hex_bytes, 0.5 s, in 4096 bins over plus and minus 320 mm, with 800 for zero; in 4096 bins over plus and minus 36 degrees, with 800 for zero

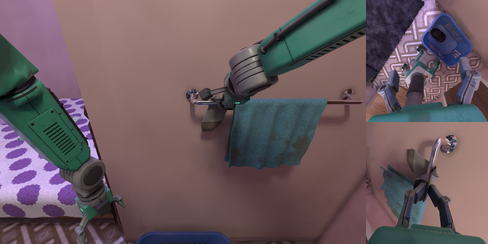R 137 213 509, 2 60 80, 1 -80 60, 6. L -235 523 300, 1 100 0, 59 0 81, 116. Base. Head 0 30. Camera 1397, 0 50 86, 100 0 0

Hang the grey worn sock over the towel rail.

8076D48F97AB810810F718037FF80180080080000E800800800800800
